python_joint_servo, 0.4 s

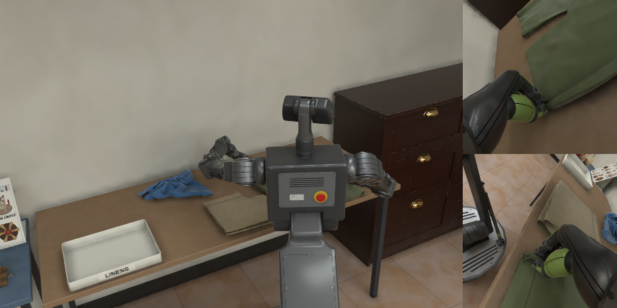R joints 42 30 -63 117 -103 78 137, 287 -6 23, 0 0 -100, -43 90 0, 0, tips 15 36 125, 22 52 126, 4 51 126, -13 47 122, -28 49 109. L joints 64 35 -60 50 94 -63 -55, 623 255 25, 0 1 -100, -53 85 1, 0, tips 14 -38 125, 22 -50 126, 5 -51 126, -13 -47 122, -28 -49 109. Torso joints 381. Base. Camera -1391 150 1166, 89 7 -45, 5 -100 -6
right.servo_j([0.734, 0.519, -1.103, 2.035, -1.791, 1.360, 2.390])
right.gripper.move(0.000)
right.move_thumb(0.015, 0.036, 0.125)
right.move_index(0.022, 0.052, 0.126)
right.move_middle(0.004, 0.051, 0.126)
right.move_ring(-0.013, 0.047, 0.122)
right.move_little(-0.028, 0.049, 0.109)
left.servo_j([1.114, 0.602, -1.050, 0.870, 1.642, -1.101, -0.969])
left.gripper.move(0.000)
left.move_thumb(0.014, -0.038, 0.125)
left.move_index(0.022, -0.050, 0.126)
left.move_middle(0.005, -0.051, 0.126)
left.move_ring(-0.013, -0.047, 0.122)
left.move_little(-0.028, -0.049, 0.109)
torso.move(0.381)
base.move(0.000, 0.000, 0.000)

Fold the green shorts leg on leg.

right.servo_j([0.780, 0.551, -1.054, 2.068, -1.717, 1.403, 2.406])
right.move_thumb(0.020, 0.073, 0.108)
right.move_index(0.019, 0.032, 0.117)
right.move_middle(0.005, 0.041, 0.121)
right.move_ring(-0.012, 0.047, 0.122)
left.servo_j([1.175, 0.584, -1.047, 0.911, 1.612, -1.130, -0.868])
left.move_thumb(0.019, -0.075, 0.108)
left.move_index(0.019, -0.031, 0.117)
left.move_middle(0.005, -0.041, 0.121)
left.move_ring(-0.013, -0.048, 0.122)
left.move_little(-0.028, -0.050, 0.109)
